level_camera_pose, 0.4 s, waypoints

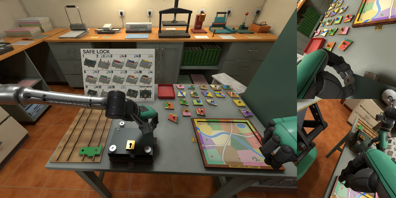R 287 304 123, 0 100 0, -100 0 8, 0, tips 15 58 119, 22 45 123, 5 40 120, -10 42 57, -21 42 52. L -5 428 306, 0 100 0, -72 0 -69, 16, tips 15 -31 124, 24 -61 125, 6 -63 125, -10 -43 56, -22 -42 51. Base. Head 6 34. Camera 1307, -1 65 76, 100 1 0
R572576281500600500400500508000t500500500i500500500m500500500r500500500l500500500 L499607326500600500428500431016t500500500i500500500m500500500r500500500l500500500 B500500500 E500500

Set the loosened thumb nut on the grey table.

Rt502506497i499495498m500501500r500501500 L499607326500600500478500402002t501490498i499504499m500506498r500501500l501500500
